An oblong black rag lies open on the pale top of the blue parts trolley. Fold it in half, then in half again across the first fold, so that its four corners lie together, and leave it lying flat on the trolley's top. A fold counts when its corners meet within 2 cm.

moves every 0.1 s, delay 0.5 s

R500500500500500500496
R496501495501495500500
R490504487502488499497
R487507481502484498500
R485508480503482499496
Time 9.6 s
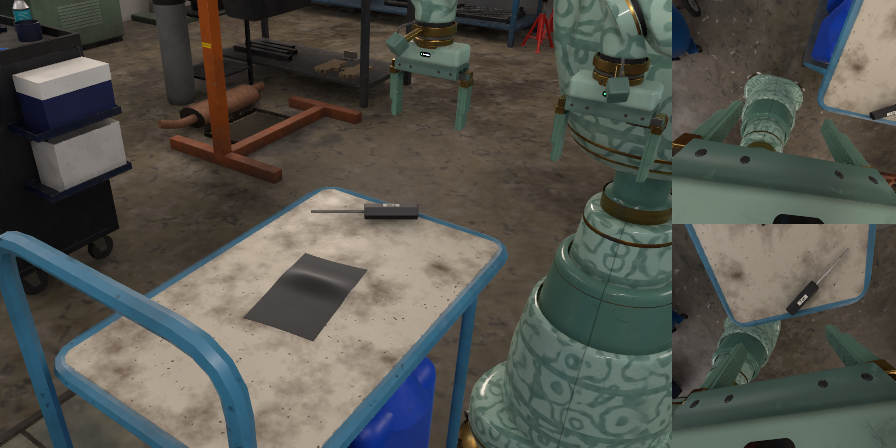C530 R534596502500600500418500557110e511531570 L591597459500600501418500557110e642554409

R485508481503482500500
R486508481503482499497
R485509480503482499500
R485509480503482500496
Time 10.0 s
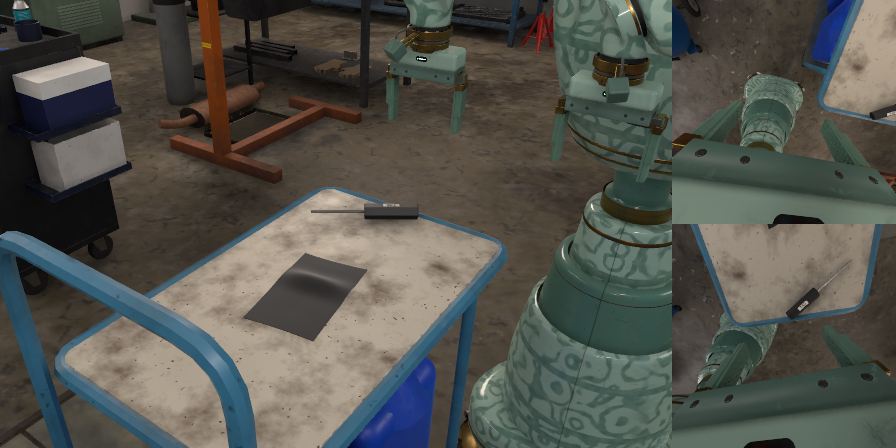C530 R531597499501600502412500547103e511534568 L591597459500600501418500558110e642554409

R485509480503482501500
R485510481502482501497
R485510481502482501500
R485511481503483501496
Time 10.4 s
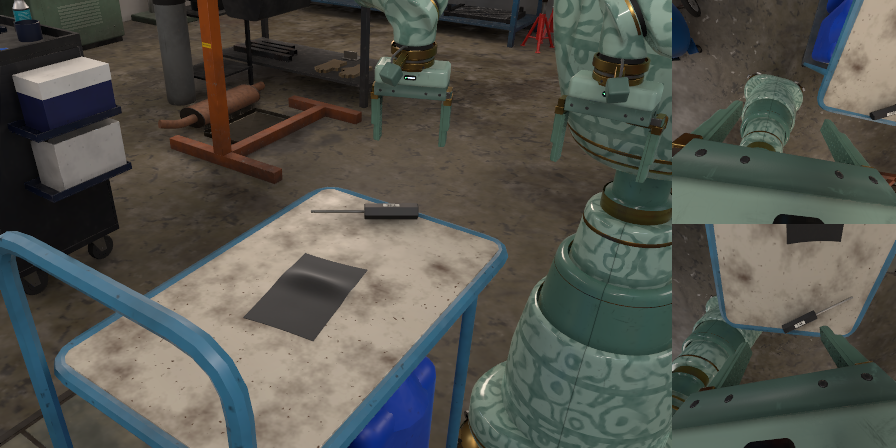C530 R525601490502600507402501522096e510544559 L591597458500600501418500558110e642554409

R485511480503483501500
R485511480503482501496
R485511480503482502500e508515477
R486512481502482502497
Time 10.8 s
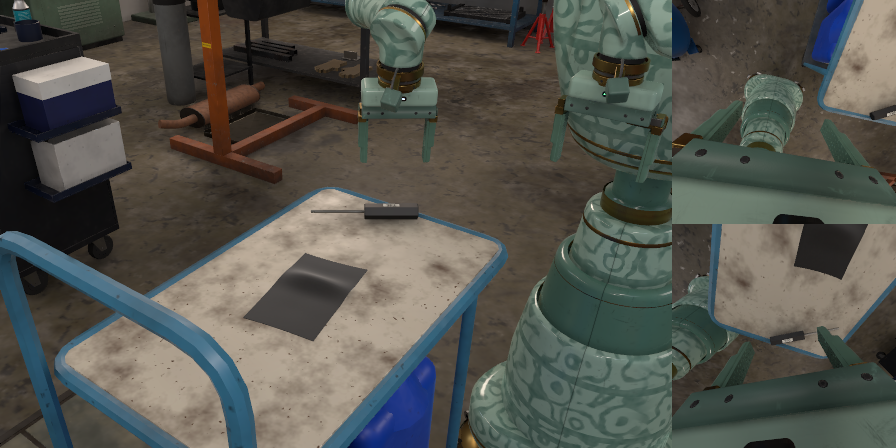C530 R519606482500599512400501495089e510551548 L591597458500600501418500558110e642554409

R486512481502482502500
R485513481502483502496
R485514480502483503500
R485514480502482503497
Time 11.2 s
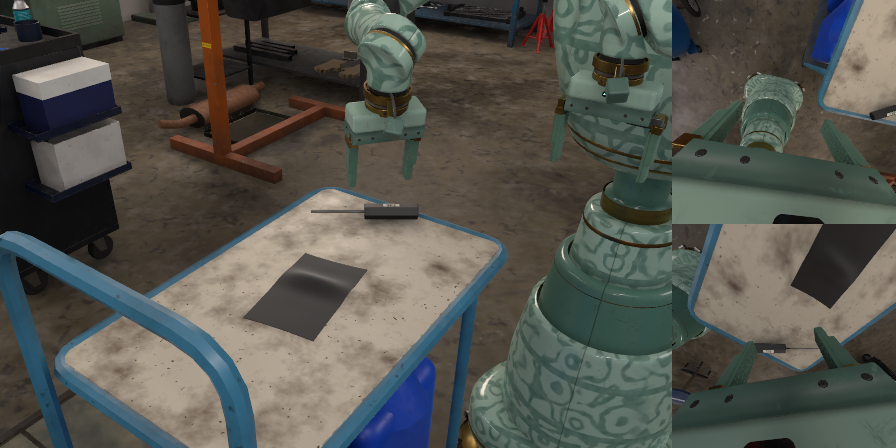C530 R512610473496599516405501469081e512556538 L591597458500600501418500558110e642554409

R484514480502482503500
R484515481501482503496
R485516481501482503500
R485517480501482504496
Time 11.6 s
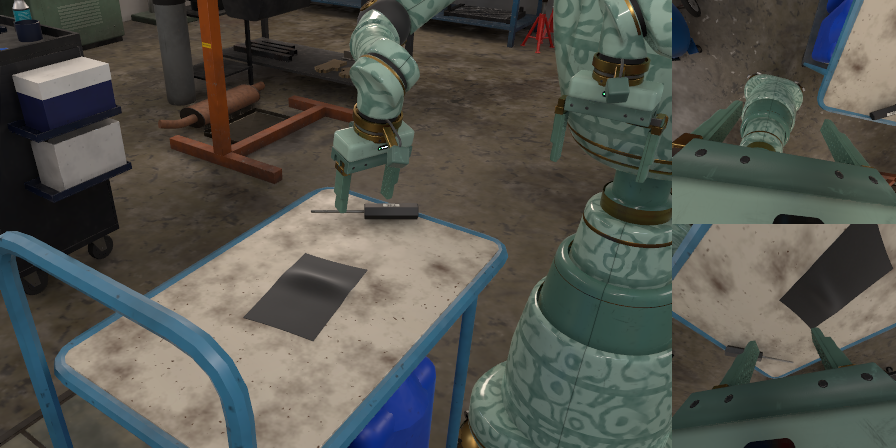C530 R506616465490598518417501445074e516562528 L591597458500600501418500558110e642554409

R485518480501482504500
R485518480500482504500
R488513485500486503500
hold
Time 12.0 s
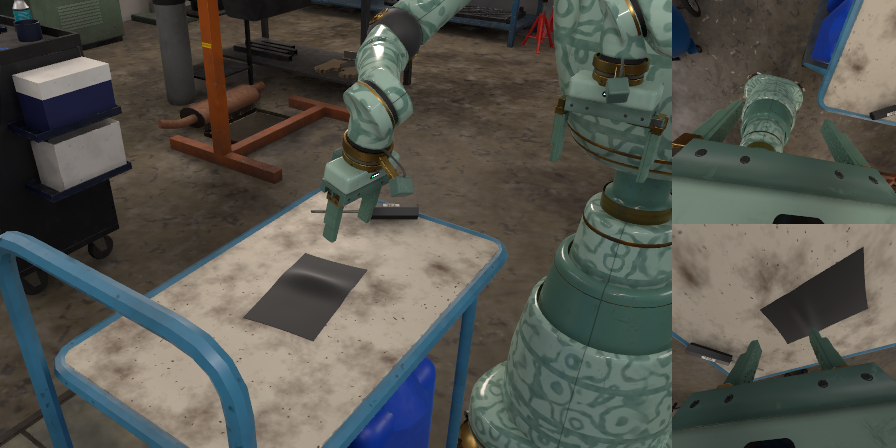C530 R500623456482597517434501425067e520565519 L591597458500600501418500558110e642554409

hold
R500500500
hold
hold
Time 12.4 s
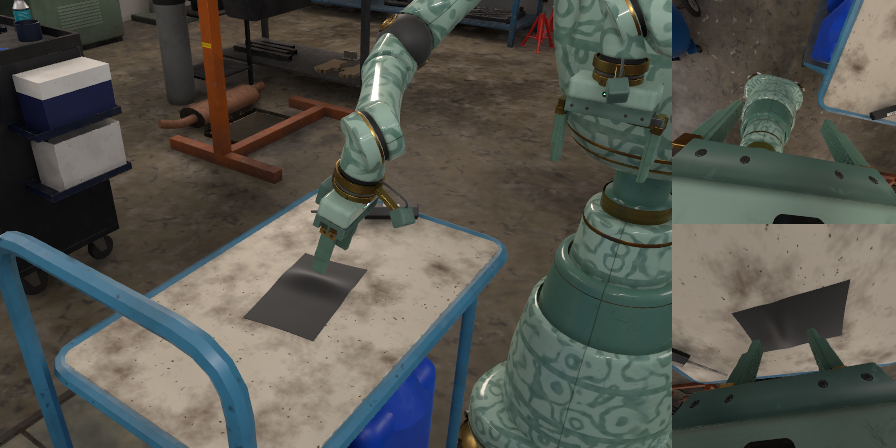C530 R494631448474596514456501410063e524565510 L591597458500600501418500558110e642554409

R500503499501500504500
R499508498504501509500
R498514497506501513500
R498518496507501514500
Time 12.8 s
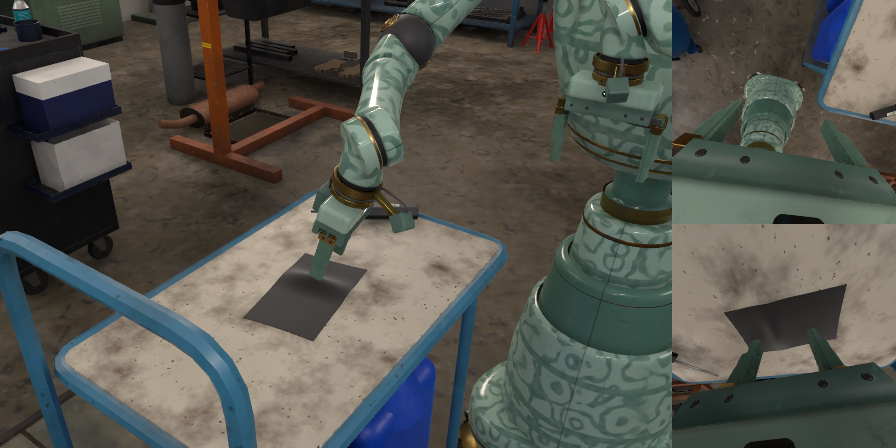C530 R493631447472595513459500409063e524565509 L591597458500600501418500558110e642554409

R499520497505500512500
R499520498503500507500
R499519500501500503500
R500516500
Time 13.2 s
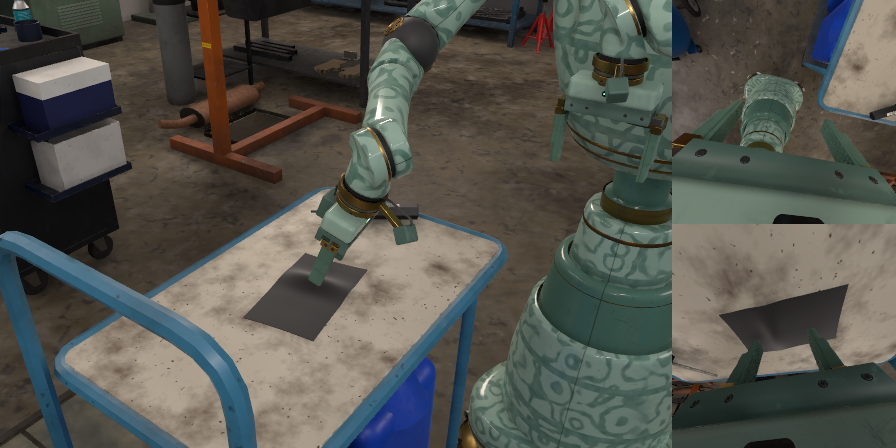C530 R492634446465592517458500409063e526566507 L591597459500600501418500558110e642554409

R501510500
hold
hold
R501507501499500499490
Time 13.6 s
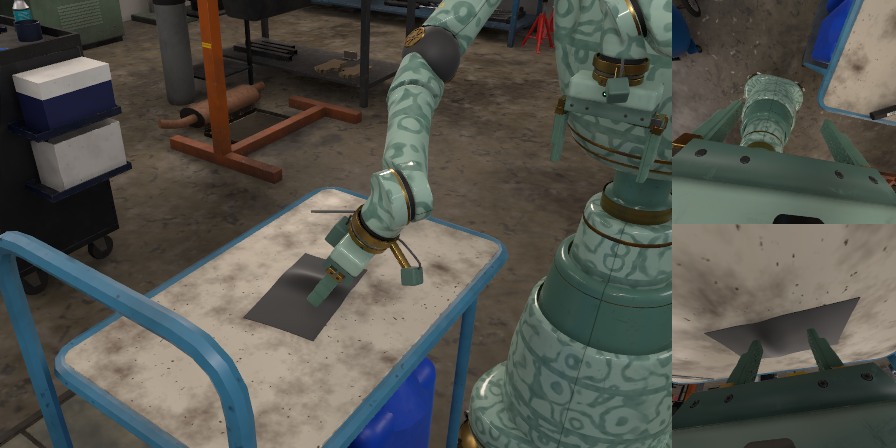C530 R492643445452585523457501410063e533567498 L591597458500600501418500558110e642554409

R501505501
R501503501499500499490
R501502501499500499490
R501502501499500499490
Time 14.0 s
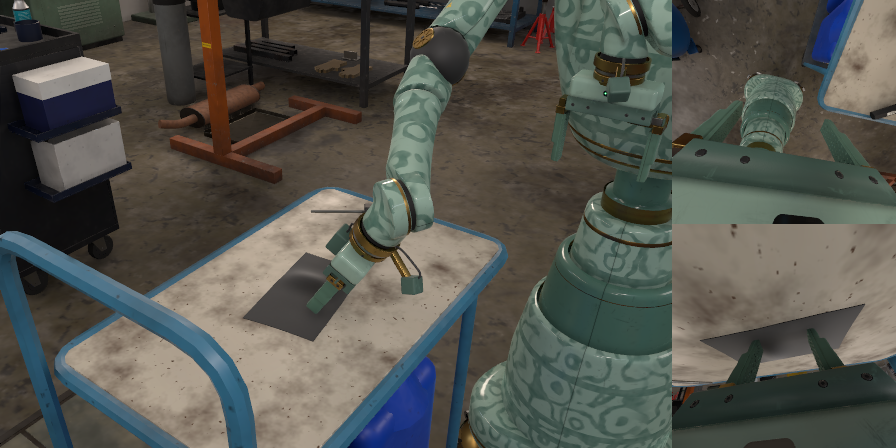C530 R491644445451584523458500409063e536567495 L591597459500600501418500558110e642554409

R501502501499500499490
hold
hold
R501502501500501500500
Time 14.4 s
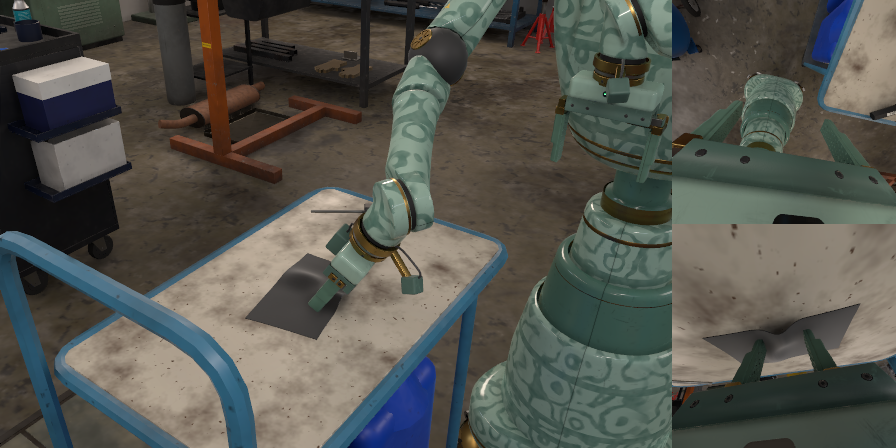C530 R491644445451584523458500409053e535567495 L591597458500600501418500557110e642554409

R501502501500501500490
R500502501500500500490
R500501501499500499490
R500500501499500499490
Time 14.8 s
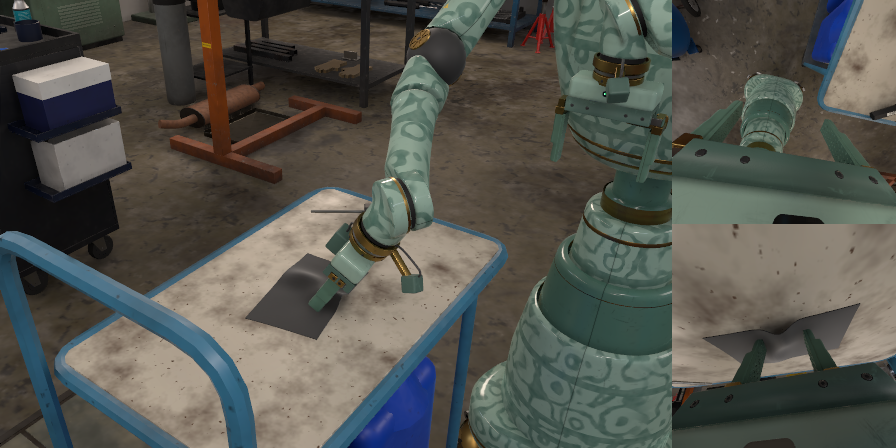C530 R492644445452585522458500409053e535567496 L591597458500600501418500558110e642554409

R500500501500500500490
R500499501500500500490
R501498500500500500493
R500496500500500500493
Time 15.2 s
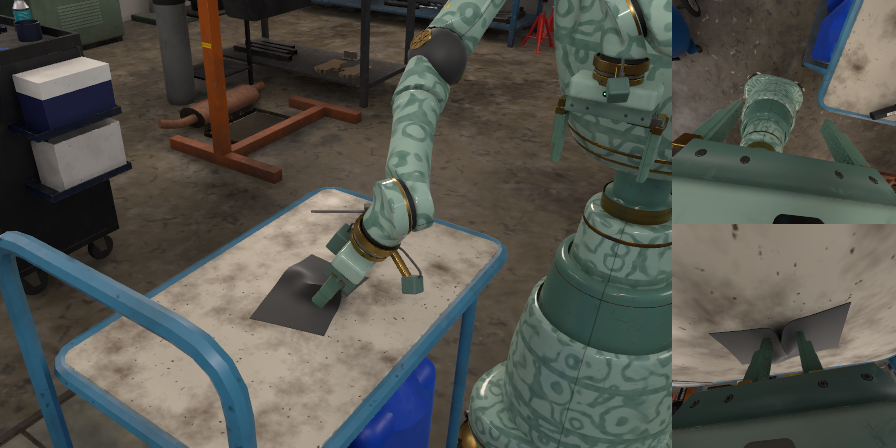C530 R492644445451584523458500409024e535567496 L591597458500600501418500558110e642554409

R500485500500500500495
R500473501
R499464500499501501500
R496461498497502502500
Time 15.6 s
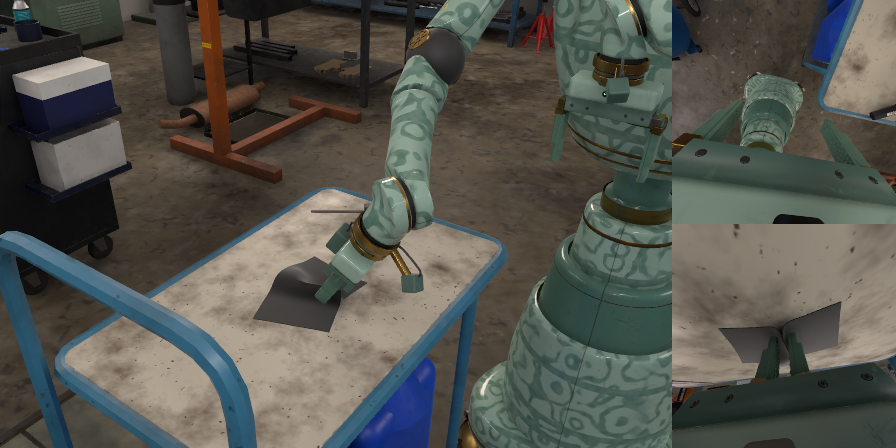C530 R492644445452585522458500409004e535567496 L591597458500600501418500558110e642554409

R492470494493504504500
R488482490489506506500
R485489488486507507500
R484492488486507508500
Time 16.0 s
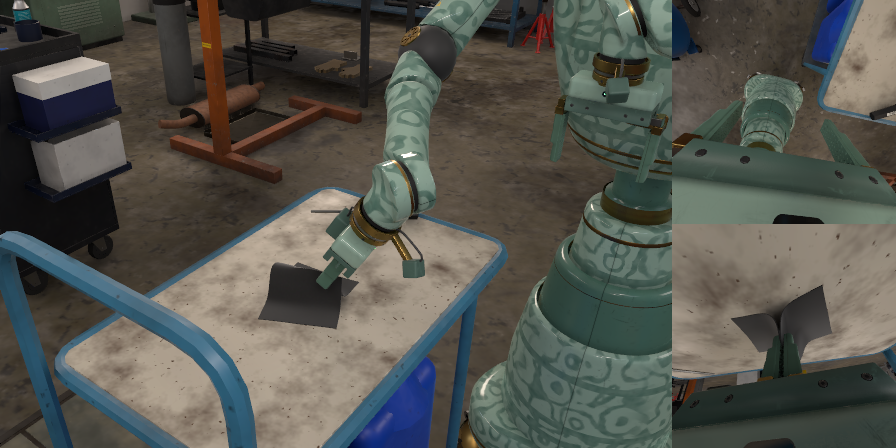C530 R492636445452585522458499409003e532567500 L591597458500600501418500558110e642554409

R485494488486507509500
R486496487487507509500
R485497488487507509500
R485497488487507510500
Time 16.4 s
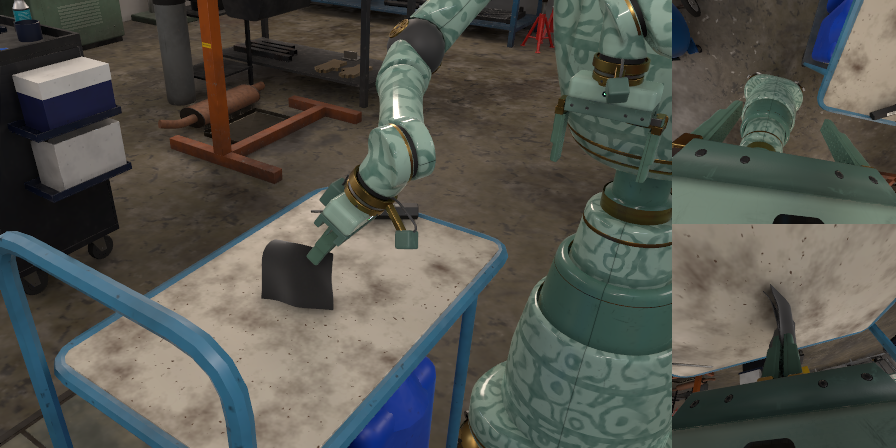C530 R488625442448584515452486413003e528565504 L591597458500600501418500558110e642554409

R485497488487507510500
R485498488487507511500
R486499487488507511500
R487499488489507511500
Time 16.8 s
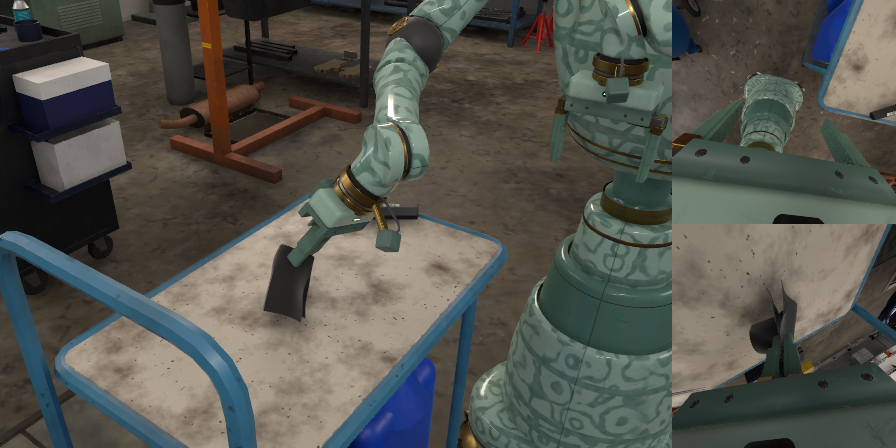C530 R481623436439579505446463424003e527565503 L591597458500600501418500558110e642554409

R492499492493504507500
hold
hold
hold
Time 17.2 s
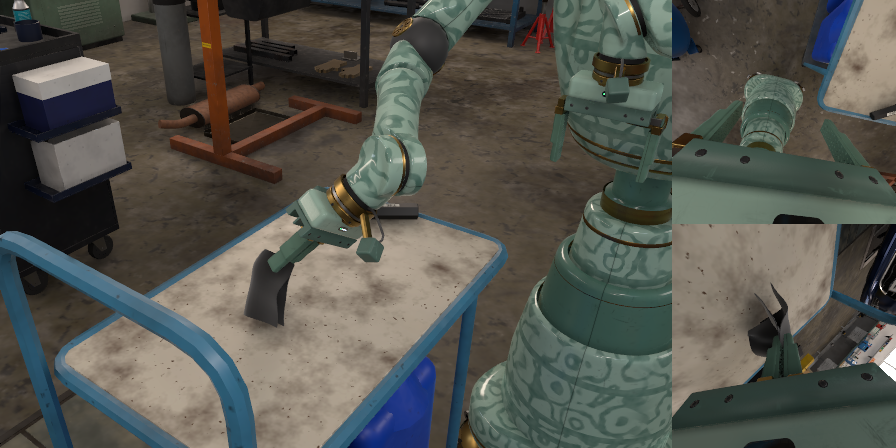C530 R474623431428569498446442439003e529564500 L591597458500600501418500558110e642554409

hold
hold
R500499501
hold
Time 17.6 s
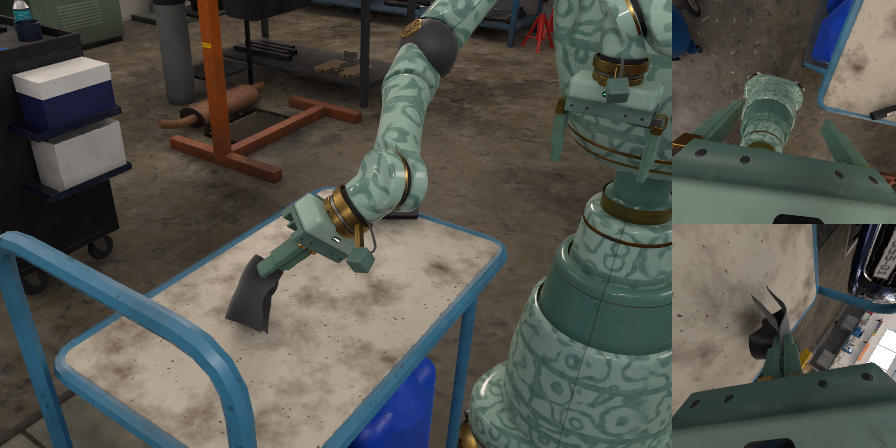C530 R471622428422563497448433447003e531564496 L591597458500600501418500558110e642554409

hold
hold
hold
hold
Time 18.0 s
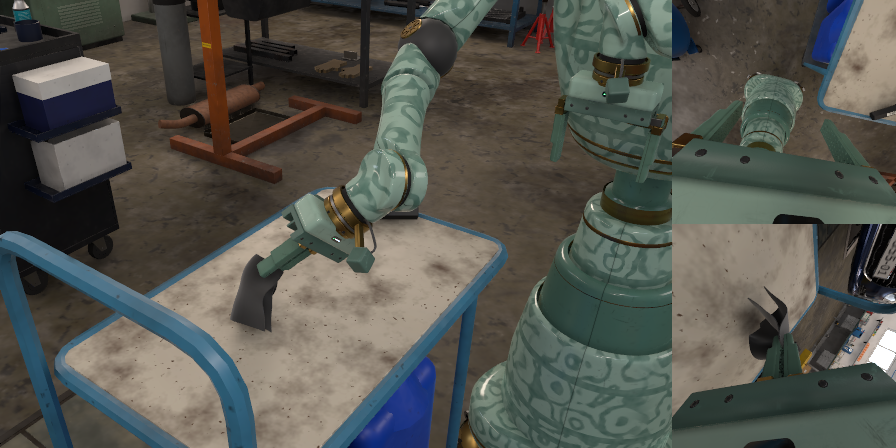C530 R471623428422563497448433447003e531564496 L591597458500600501418500558110e642554409

R500500500499500500500
hold
hold
hold
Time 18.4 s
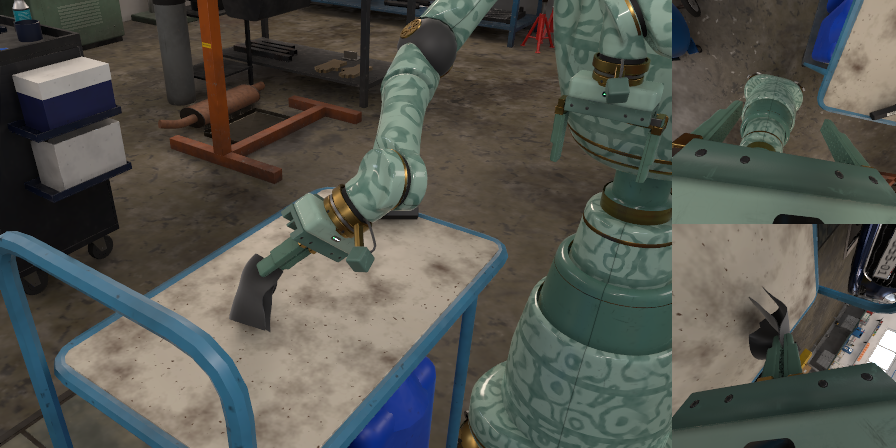C530 R471622428422563497448433447003e531564496 L591597458500600501418500558110e642554409

hold
hold
hold
hold
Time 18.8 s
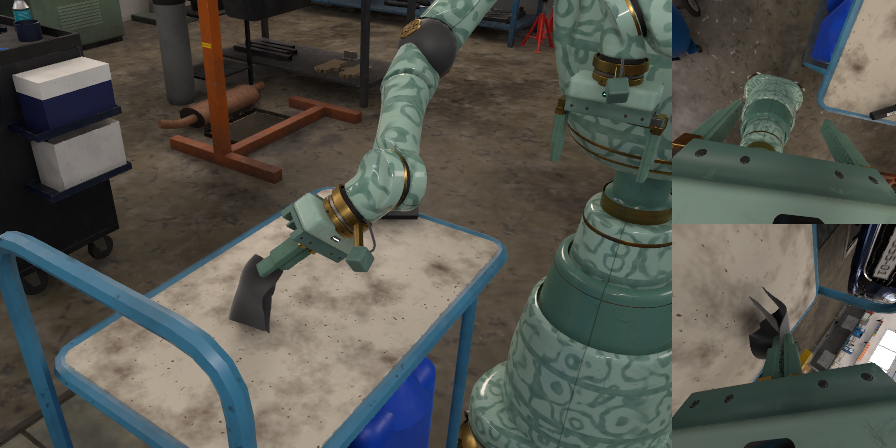C530 R471623428422563496448433447003e531564496 L591597458500600501418500558110e642554409

hold
R513505504497500503500
R524510508494500506500e501515518
R526513509494500507500e504516517
R522514507495500506500
R521516506495500505500
R519516506495500504500
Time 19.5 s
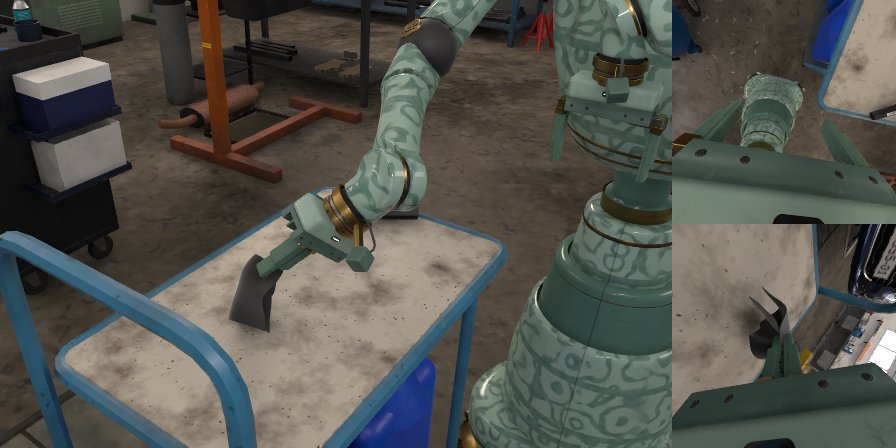C530 R472623428422563496448432447003e531564496 L591597458500600501418500558110e642554409

R512510504
R504503502499500501500
hold
hold
